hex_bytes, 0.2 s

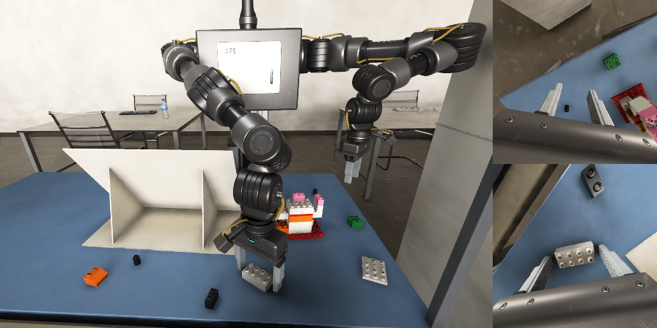R 17 414 373, 0 100 0, -79 0 61, 84. L 328 324 660, 0 100 0, -69 0 -72, 46. Base. Camera 436, -1 38 92, 100 2 0

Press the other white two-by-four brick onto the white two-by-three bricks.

800800800800800800989800800800800800800944800800800
